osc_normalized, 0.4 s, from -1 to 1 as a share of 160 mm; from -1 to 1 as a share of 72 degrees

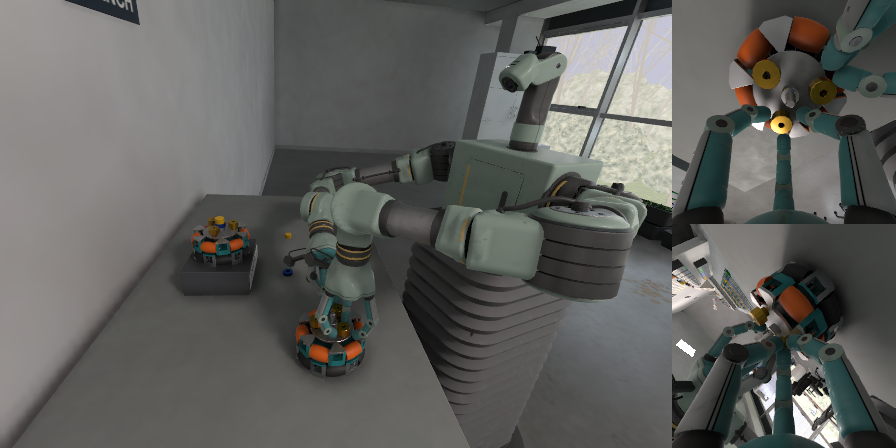R 514 20 92, 18 83 -52, -90 -7 -43, 5, tips 0 -10 146, 10 6 148, -9 5 147. L 519 106 89, 1 1 -100, -45 -89 -1, 34, tips 0 25 146, 22 -13 147, -21 -13 146. Base. Camera 756 522 513, -40 -82 -41, -91 41 7

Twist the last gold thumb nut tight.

[0.000, 0.000, 0.000, 0.000, 0.000, 0.000, 0.85, 0.000, 0.000, 0.000, -0.016, -0.002, -0.003, 0.000, 0.000, 0.000, -0.003, -0.003, 0.000, -0.001, 0.002, 0.049, 0.51, 0.000, 0.000, 0.000, 0.000, 0.000, 0.000, 0.000, 0.000, 0.000, 0.000, 0.000, 0.000]
